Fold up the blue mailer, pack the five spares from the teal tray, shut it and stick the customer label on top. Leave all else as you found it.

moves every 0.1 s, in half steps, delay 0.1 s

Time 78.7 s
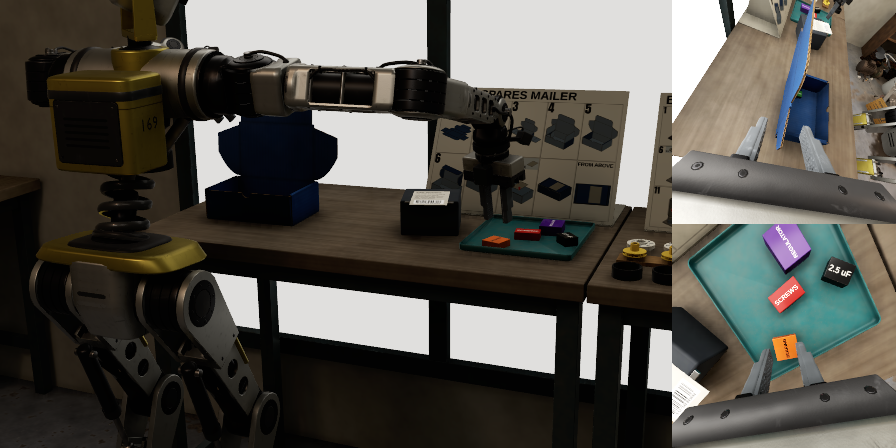C516 R574623687512598513572500431033e531551621 L431587796562570465460490409046e343553767

R500504500500502500529
R497526495
R497548489
R498550491
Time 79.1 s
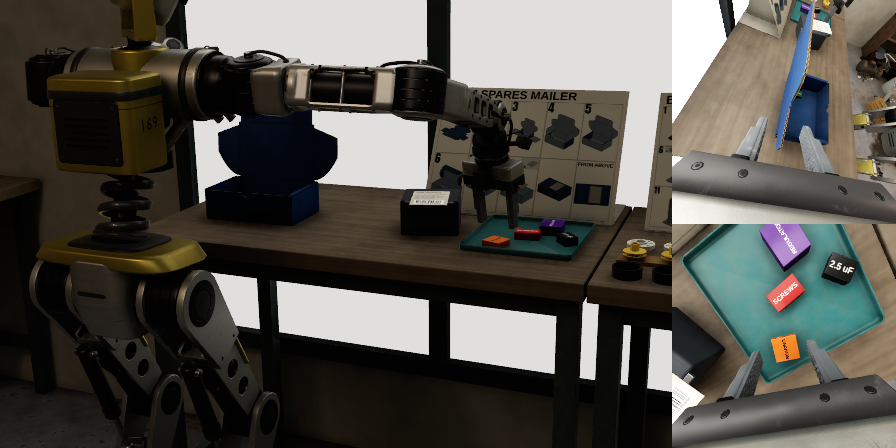C516 R574627686512598513572500430062e531551621 L431587796562570465460490409046e343553767

R499540496
R500526500
R498518499
R499508502
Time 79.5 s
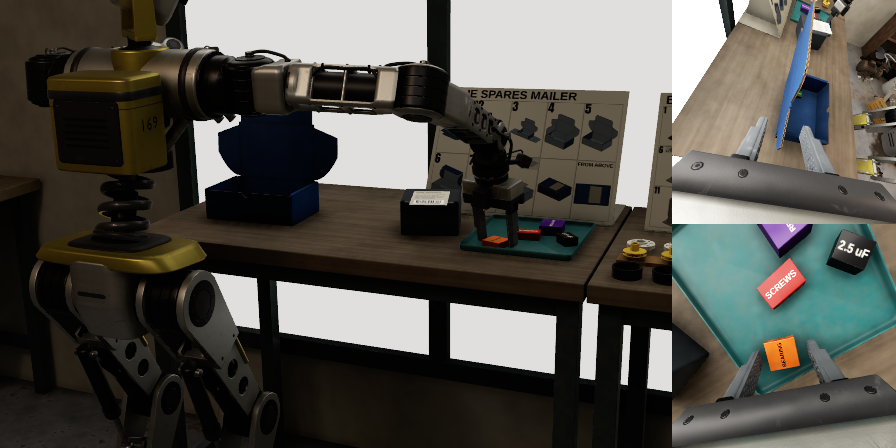C516 R574635685512598513572500430062e532552623 L431587796562570465460490409046e343553767

hold
R500500500
hold
R500500500500500500460
R500500500500500500460
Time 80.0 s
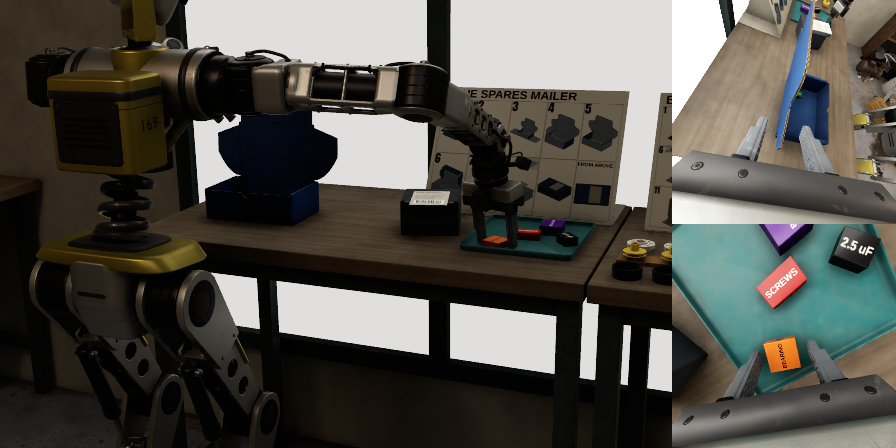C516 R574635685512598513572500430062e532552623 L431587796562570465460490409046e343553767

R500500500500500500460
R500500500500500500490
R500500500500500500490
R500500500500500500490
R500498500
R500486500
R500470500
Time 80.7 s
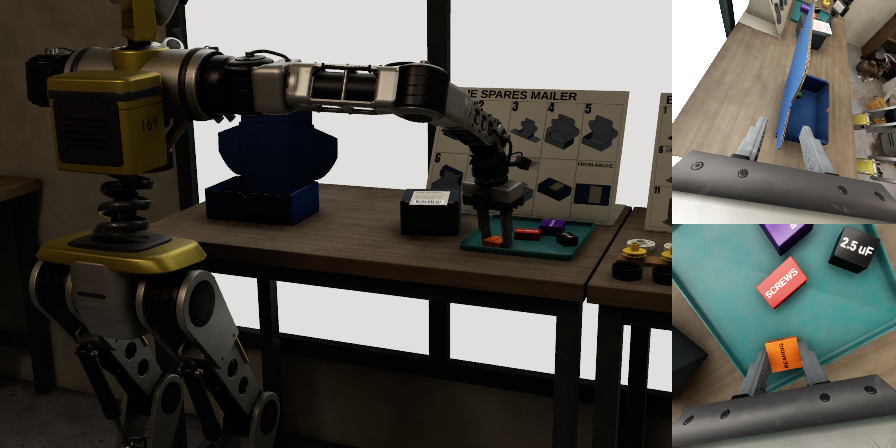C516 R574635685512598513572500430039e532552623 L431587796562570465460490409046e343553767

R500448500
R500436500
R501454498
hold
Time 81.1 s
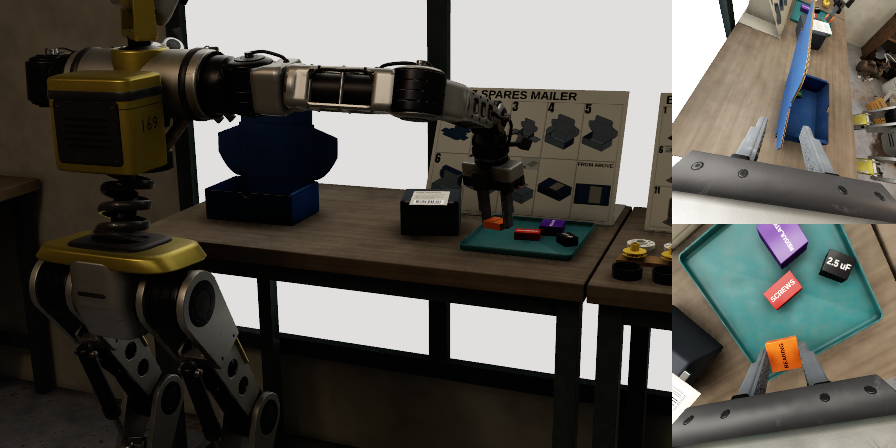C516 R574624685512598513572500430039e530551619 L431587796562570465460490409046e343553767

R500500500
hold
R494494505
R470462522500496500500
